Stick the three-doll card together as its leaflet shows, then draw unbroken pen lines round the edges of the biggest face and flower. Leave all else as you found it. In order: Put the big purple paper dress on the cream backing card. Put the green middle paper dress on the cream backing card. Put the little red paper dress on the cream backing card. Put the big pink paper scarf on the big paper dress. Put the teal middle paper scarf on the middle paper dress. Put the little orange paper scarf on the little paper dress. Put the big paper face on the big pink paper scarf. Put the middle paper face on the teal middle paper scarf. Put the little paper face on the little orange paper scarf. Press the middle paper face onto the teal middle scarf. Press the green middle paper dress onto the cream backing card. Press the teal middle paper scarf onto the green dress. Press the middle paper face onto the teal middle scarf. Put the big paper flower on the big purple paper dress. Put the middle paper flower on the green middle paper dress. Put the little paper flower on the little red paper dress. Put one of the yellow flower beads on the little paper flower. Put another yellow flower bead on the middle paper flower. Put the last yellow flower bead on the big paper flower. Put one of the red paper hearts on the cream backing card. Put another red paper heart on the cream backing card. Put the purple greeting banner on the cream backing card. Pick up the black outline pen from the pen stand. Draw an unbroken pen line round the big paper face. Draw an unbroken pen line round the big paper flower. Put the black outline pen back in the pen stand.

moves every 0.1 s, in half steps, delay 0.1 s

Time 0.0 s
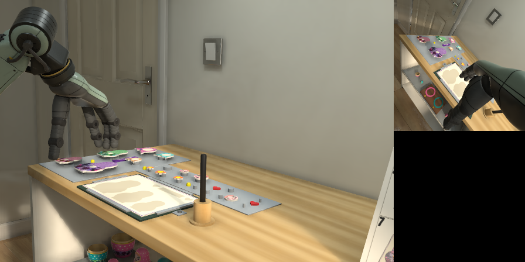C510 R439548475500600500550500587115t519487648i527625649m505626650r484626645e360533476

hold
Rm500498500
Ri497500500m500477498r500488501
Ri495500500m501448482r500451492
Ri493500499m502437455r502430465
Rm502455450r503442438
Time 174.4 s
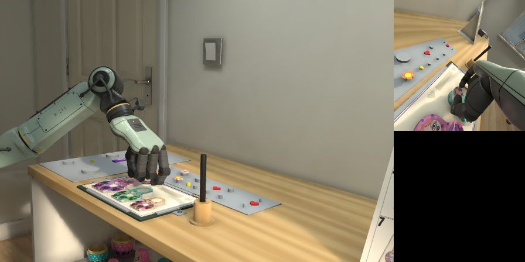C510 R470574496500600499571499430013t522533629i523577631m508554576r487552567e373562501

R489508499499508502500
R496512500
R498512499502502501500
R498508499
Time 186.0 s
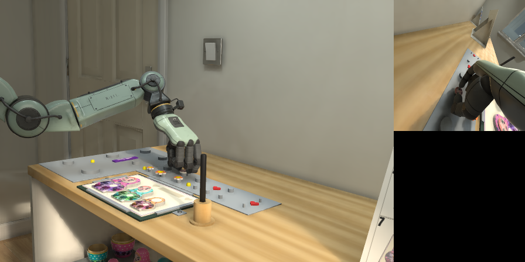C510 R491579541500600500566500425009t522535629i524575630m508552589r487548580e392541525

Rt500503500i501495500
Rt500500499i500499499
Rt501503498i501497498m500500497r500501497
Ri501496497m500500496r500500496
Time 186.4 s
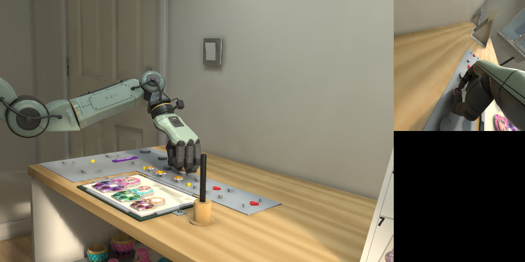C510 R491579541500600500566500425008t522535629i524573631m508552589r487548580e392541525

Rt501505498i501495498
Rm500500496r500500497
Rt500504498m500500496r500500497
Rm500500496r500500497
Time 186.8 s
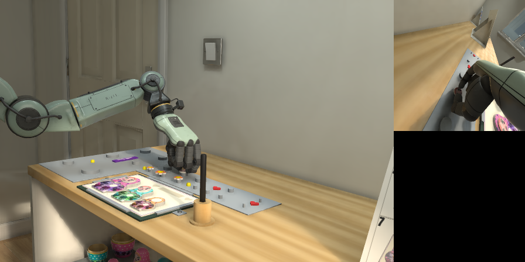C510 R491579541500600500566500425008t522536629i524573631m508553584r487548575e392541525

Rm500500496r500501497
R499496502m500500496r500501497
R499492502
R499488502m500501497r500501497
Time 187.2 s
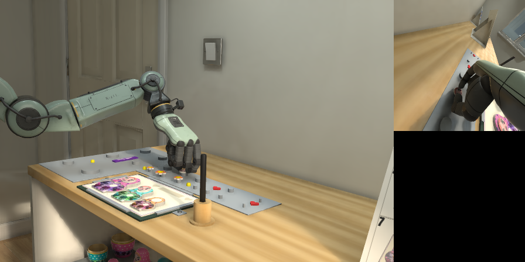C510 R491579541500600500566500425008t522536629i524573631m508553579r487549571e392541525

R500486500
R500486496
R499486488m500501499r500502499
R494488475
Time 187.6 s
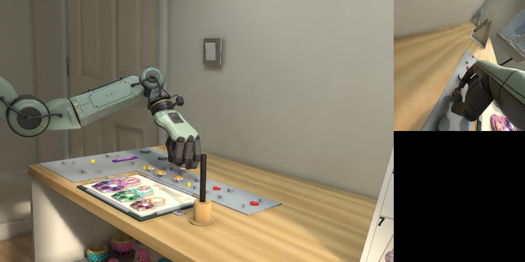C510 R491576540500600500566500425008t522536629i524573631m508554576r487550568e393541525

R492492461
R490498451
R488500443
R486500433
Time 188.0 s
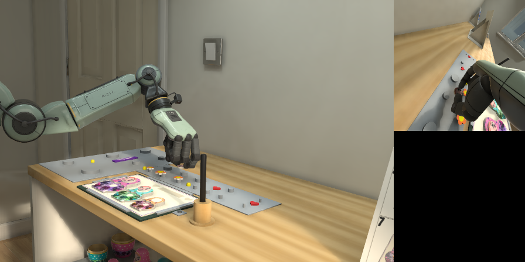C510 R489575531500600500566500425009t522536629i524573631m508554576r487552568e390545519

R486498427
R486496424
R485496421
R483498421
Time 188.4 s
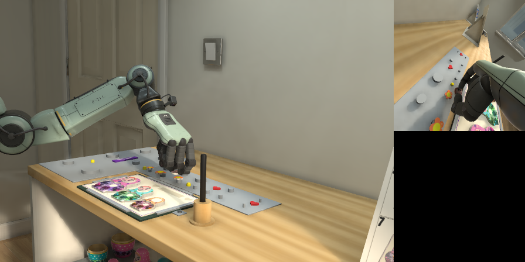C510 R486574515500600500566500425009t522536629i524573631m508554576r487552568e386551510

R483500421
R481502420497502501500
R480500422
R483500430
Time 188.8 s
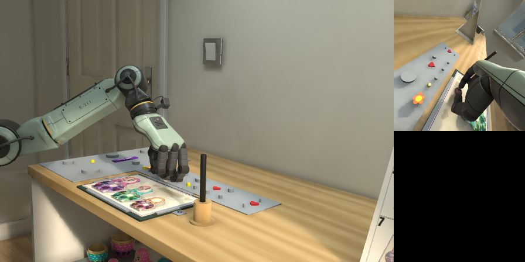C510 R482574497500600500565500424009t522536629i524573631m508554576r487552568e383555502

R486500438500500500500
R488500447
R490500455
R493506468
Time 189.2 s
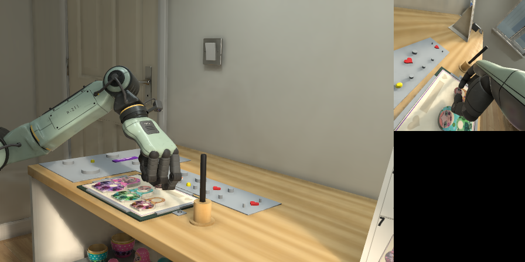C510 R479574484500600500566500424009t522536629i524573631m508554576r487552568e380558497

R494510480
R495510491
R499508497
R500508500
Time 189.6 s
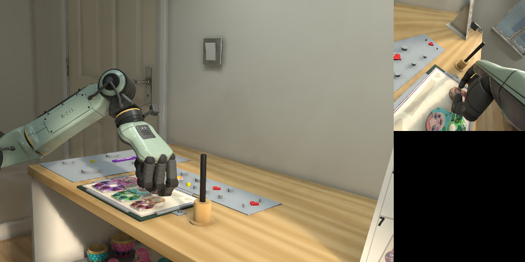C510 R478576480500600500565500424009t522536629i524573631m508554576r487552568e379559495

R500508500
hold
hold
hold
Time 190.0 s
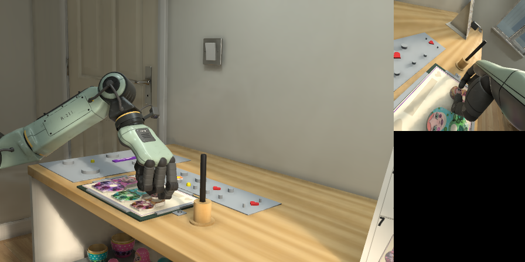C510 R478577480500600500565500424009t522536629i524573631m508554576r487552568e378559495

R500502500
R500504500
R501506498
R501506498
hold
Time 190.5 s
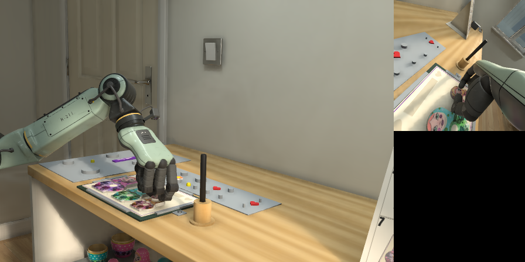C510 R478578480500600500565500424009t522536629i524573631m508554576r487552568e378559495

R500502500
hold
hold
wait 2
R498498499
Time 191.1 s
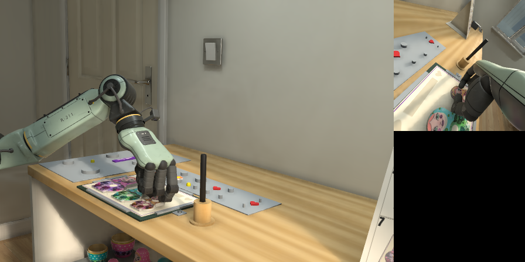C510 R478578480500600500565500424009t522536629i524573631m508554576r487552568e378559495

hold
R500498500
hold
hold
hold
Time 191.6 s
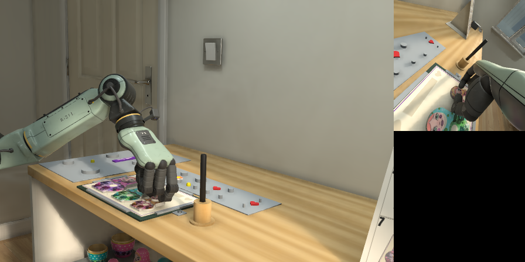C510 R478578480500600500565500424009t522536629i524573631m508554576r487552568e378559495

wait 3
R500502500
hold
hold
R498502499
hold
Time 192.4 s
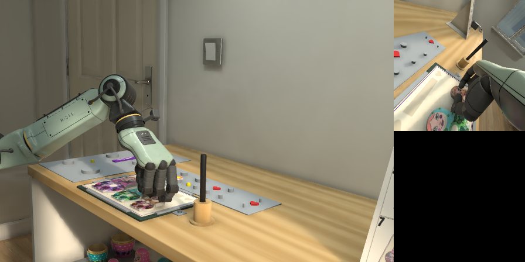C510 R478579479500600500565500424009t522536629i524573631m508554576r487552568e378559495

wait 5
Rt500503499m500499501r500499500
Rt500502499i500496498m500499502r500499502
R500500500t500501499i500497498m500499504r500498503
Ri500497499m500499504r500499504
Rm500499504r500499504
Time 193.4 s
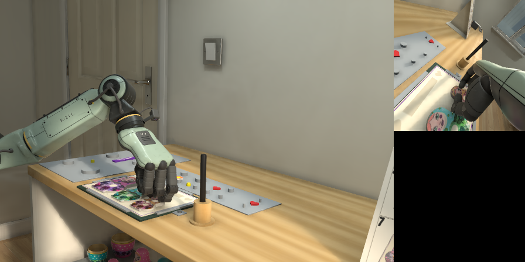C510 R478579479500600500565500424008t522536629i524573631m508553580r487550571e378559495

R500498500m500500504r500499503
Ri501498499m500500504r500499503
R499496502
Rt499500500m500500502r500500502
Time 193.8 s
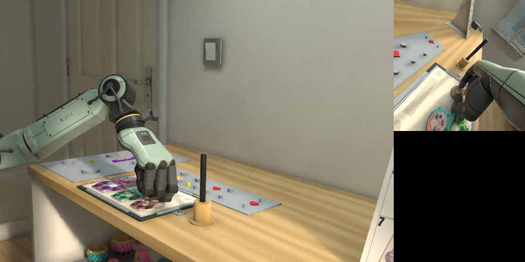C510 R478578479500600500565500424008t523536629i524573631m508553584r487549575e378559495

R498498499i500498499
R498498499m500500502r500500502
R500498500t500500499
hold
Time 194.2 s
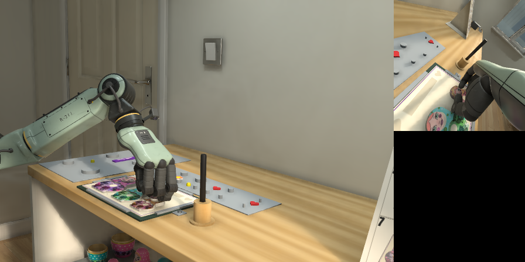C510 R478578479500600500565500424008t522535629i524573631m508552586r487549577e378559495

hold
hold
R500496500t500503500i500497499m500500499r500500499
Rm500500497r500500497
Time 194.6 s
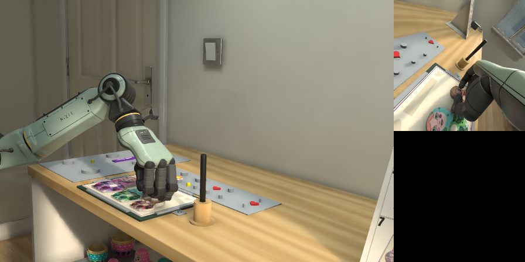C510 R478577480500600500565500424008t522535629i524573631m508552586r487549577e378559495

R500494500t501503499m500500496
Rt501504498i501497498m500500496r500500497
R501496498500504500500r500501497
R501496498500506500500m500500498
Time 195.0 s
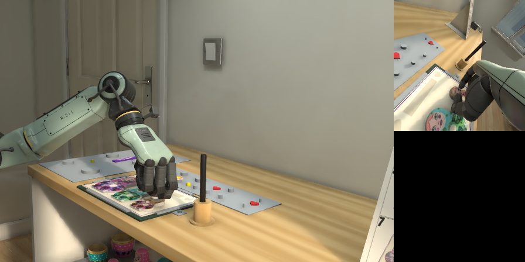C510 R478577479500600500564500424008t523536629i524573630m508553582r487549573e379559495

R500498500500504500500
R500502500i500496499
R500504500
R500504500
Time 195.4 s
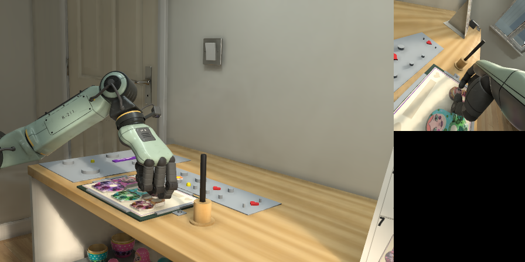C510 R478577479500600500563500422008t523536629i524573631m508553581r487550572e379558495

R502504501
R502504501
R500502500
R498502499
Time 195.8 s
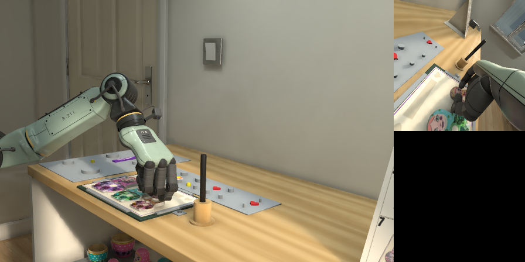C510 R478578479500600500563500422008t523536629i524573631m508553581r487550572e379559496

hold
hold
hold
R500500500500494500500
R500500500500490500500
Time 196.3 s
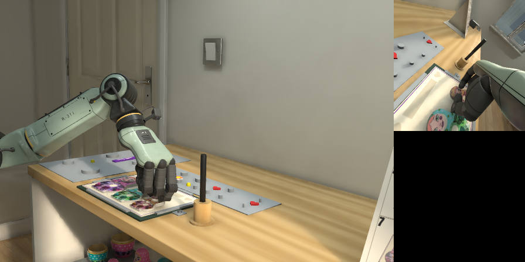C510 R478578479500600500564500423008t523536629i524573631m508553581r487550572e378559495

R498500499500492500500
hold
R500502500
hold
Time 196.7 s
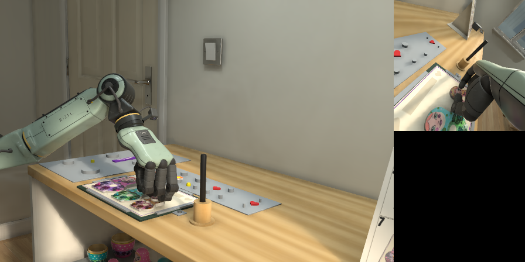C510 R478578479500600499567500426008t523536629i524573631m508553581r487550572e378559495

R500502500
hold
R500502500
hold
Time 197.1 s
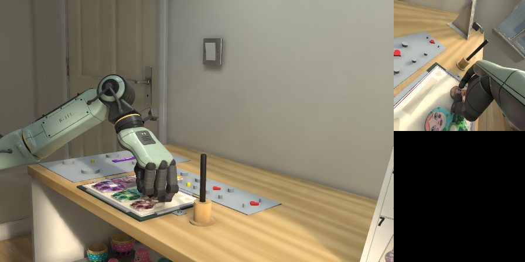C510 R478578479500600499567500426008t523536629i524573631m508553581r487550572e378559495

R500502500
Rt499503499i501495498
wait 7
Rt499502499i500496498
Rm500500501r500500501
R499500502i500497499m500500502
Rt499501499m500500503r500499502
Rt500501499r500499502
R500498500i501498499m500500502r500499503
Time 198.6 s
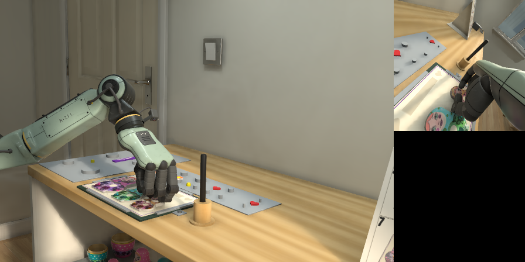C510 R478578479500600499567500426008t522536629i524573631m508552583r487549574e378559495

Rm500500502
Rm500500502r500500502
R500496500i500498499m500500502
hold
Rr500500501
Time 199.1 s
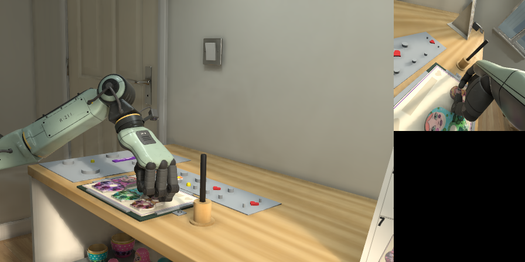C510 R478578479500600500567500426008t522536629i524573631m508552586r487549576e378559495

R498498499
hold
hold
Rm500500501
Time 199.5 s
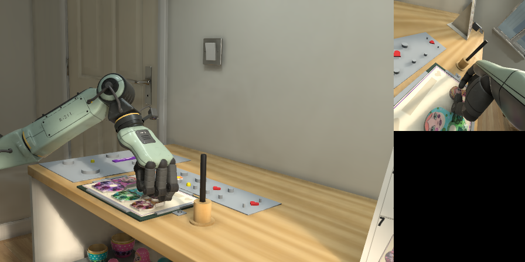C510 R478578479500600499567500426007t522536629i524573631m508552587r487549577e378559495

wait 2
R500498500t500502499i500497498m500500499r500500499
R500494500m500500498r500500498
R500492500m500500497r500500497
R500492500m500500497
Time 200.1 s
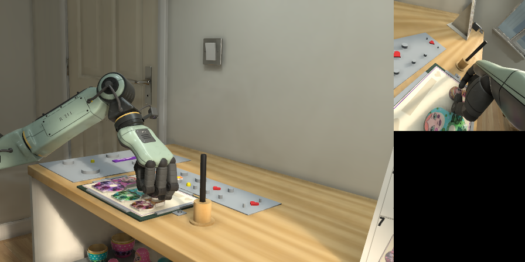C510 R478577479500600500567500426008t522536629i524573631m508552585r487549575e378559495

R499492502
R499492502
hold
hold
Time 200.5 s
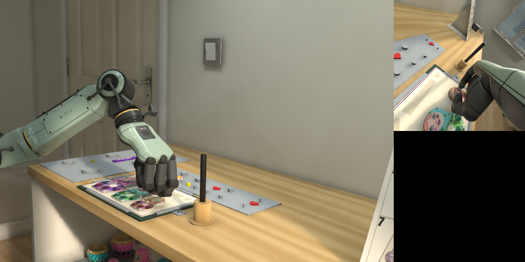C510 R478575479500600499567500426008t522536629i524573630m508552583r487549574e379559495

R500502500
R500506500
R500508500
R500508500
R500506500
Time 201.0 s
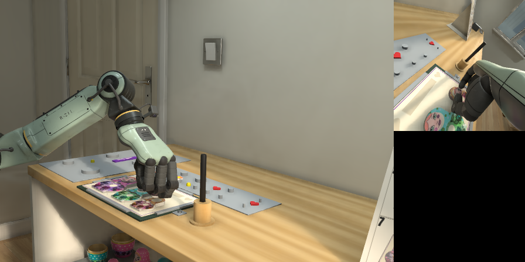C510 R478577479500600499567500426008t522536629i524573630m508552583r487549574e378559495

R500506500
hold
R500502500
R500502500
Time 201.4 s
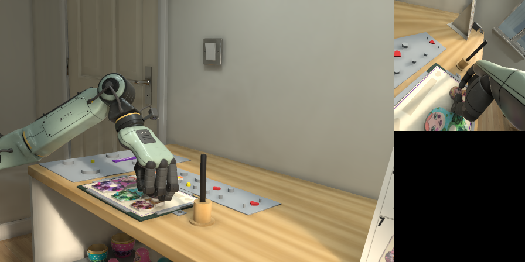C510 R478578479500600499567500426008t522536629i524573630m508552583r487549574e378559495

R500502500
R500502500
R500502500
R500502500
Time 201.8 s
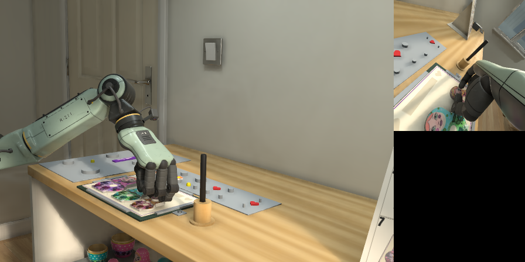C510 R478578479500600499567500426008t522536629i524573630m508552583r487549574e378559495

R500502500
hold
hold
R500502500
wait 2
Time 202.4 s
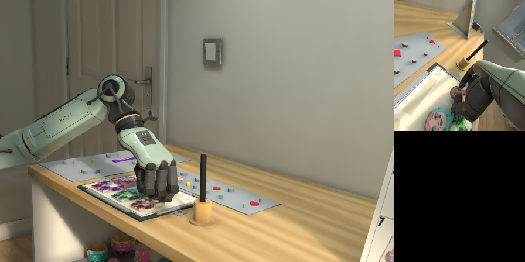C510 R478578479500600500567500426008t522536629i524573630m508552583r487549574e378559495

hold
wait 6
R500504500
hold
R500504500
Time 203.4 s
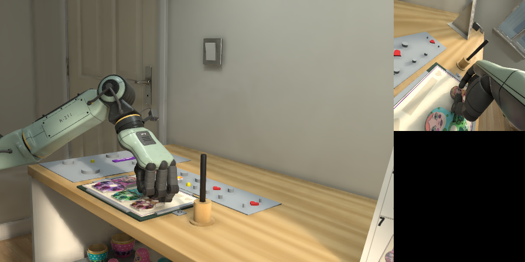C510 R478579479500600500567500426008t522536629i524573630m508552583r487549574e378559495

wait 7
Ri501497499r500501499
R500502500
Rt500501500i500497500m500500501r500500501
hold
R500500500m500500502r500499502
R500498500t500501499i500498499
Rm500500502r500500502
hold
hold
hold
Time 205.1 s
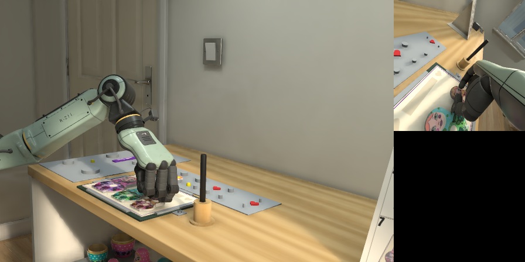C510 R478578479500600499567500426008t522536629i524573631m508552587r487549577e378559495

Rm500500501
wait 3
Ri500499500
Rt500501500i500499500
Rt500499500i500501500
hold
Rt500498500i500502500
Rt500496500i499506500m500500501r500500501
Rt500492501i499509499m500500502r500500502
Rt500493500i499509500
Rt500497500i499505500m500500502r500499502
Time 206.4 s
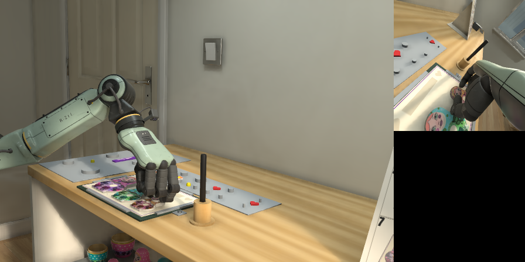C510 R478578479500600499567500426018t522529630i523581630m508552588r487549578e378559495

Rt500501499
hold
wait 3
R499496502
R499492502
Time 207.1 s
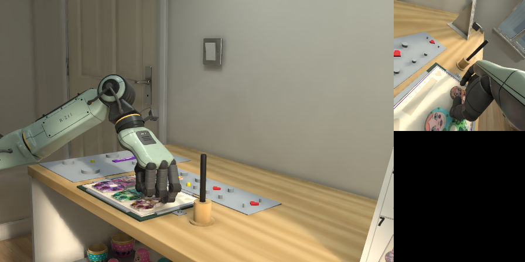C510 R478578479500600500567500426020t522528629i522584631m508552590r487548580e378559495

R500488500
R500488500
R500488500
R498486499
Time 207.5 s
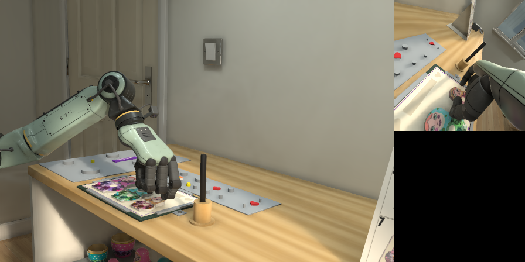C510 R478576479500600500567500426020t522528629i522584631m508552590r487548580e379559495

R499486506
R500486522500498500500
R499490539500496500500
R499496553500496500500
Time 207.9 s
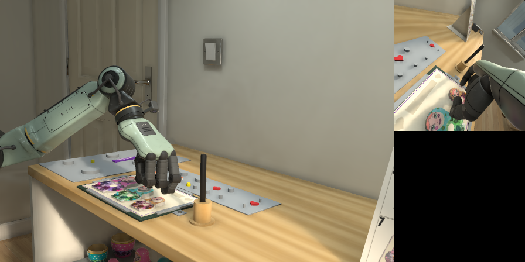C510 R478573483500600500568500427020t522528629i522584631m508552590r487548580e379558497

R497500565500494500500
R495500575500492500500
R495500580500492500500
R497500581500492500500
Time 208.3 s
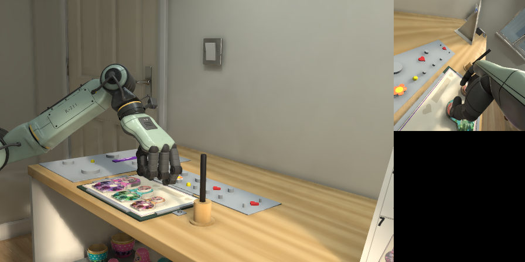C510 R477573498500600499571499430020t522528629i522584631m508552590r487548580e379558503

R498498581502492501500
R497498581502492501500
R496500582500492500500
R495500584500492500500
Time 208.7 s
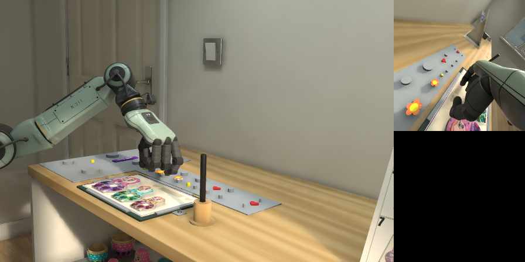C510 R477573516500600499576500434020t522528629i522584631m508552590r487548580e379556511

R495500580502492501500
R497498570502494501500
R497502556500494500500
R498512541
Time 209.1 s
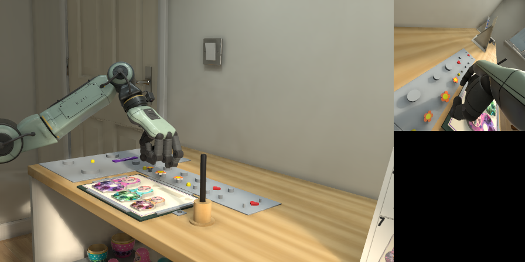C510 R476572532500600499579500439020t522528629i522584631m508552590r487548580e379554517

R499518526
R499516511
R500510500
hold
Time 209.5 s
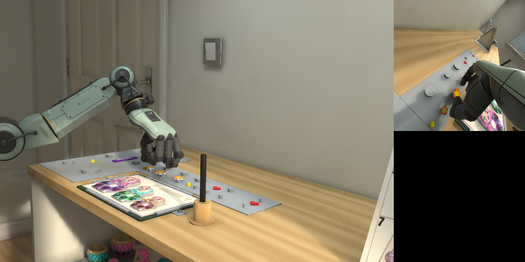C510 R476576537500600499579500439020t522528629i522584631m508552590r487548580e378555519

hold
hold
R500496500t500499500i500501500
R500490496500498500500
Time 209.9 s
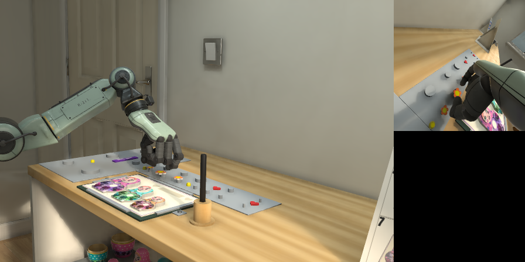C510 R476576537500600499580500439020t522528629i522584631m508552590r487548580e379555518

R498488486
R496490471
R494494457500498500500
R492498447
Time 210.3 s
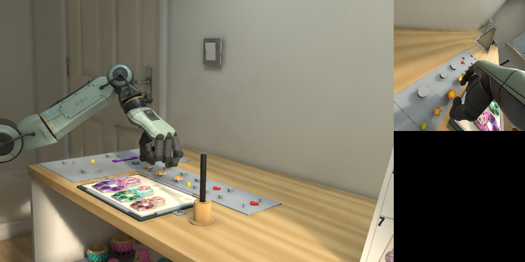C510 R475574531500600499580499441022t522528629i522585631m508552590r487548580e378556516

R489500435500498500500
R486498427500496500500
R485498421
R487498421500498500500
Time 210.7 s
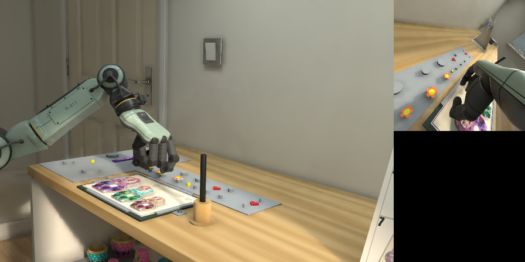C510 R472573515500600500582500442022t522528629i522585631m508552590r487548580e374560508

R489500430500498500500
R489504439499498502500
R491504454499498502500
R493502463500498500500
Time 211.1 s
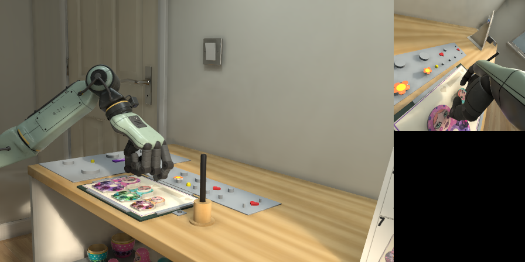C510 R470574502500600500583500444022t522528629i522585631m508552590r487548580e371563501

R494506475
R497510488
R500510496
R501508498
